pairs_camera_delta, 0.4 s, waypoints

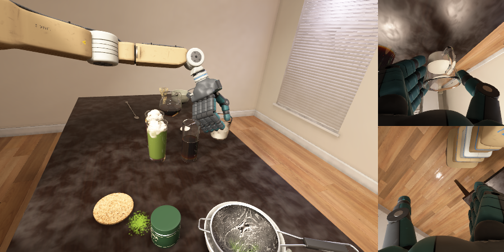R -530 92 -177, -7 90 44, 43 -37 82, 156, tips 0 -96 181, 43 93 184, 14 93 184, -14 93 184, -43 93 184. L 125 -22 804, 41 90 13, 66 -39 64, 77, tips 0 55 180, 43 -48 184, 14 -48 184, -14 -48 184, -43 -48 184. Camera 437, 7 -90 -44

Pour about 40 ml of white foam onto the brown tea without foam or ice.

R: position x=+3 y=-37 z=-18 rotation rx=+0.0 ry=+0.1 rz=-0.1 thumb thumb_x=+0 thumb_y=+0 thumb_z=+0 | L: position x=+3 y=-37 z=-18 rotation rx=+0.0 ry=+0.0 rz=+0.1 grip=-15 thumb thumb_x=+0 thumb_y=-27 thumb_z=-4 index index_x=+0 index_y=+13 index_z=-1 middle middle_x=+0 middle_y=+13 middle_z=-1 ring ring_x=+0 ring_y=+13 ring_z=-1 little little_x=+0 little_y=+12 little_z=-1
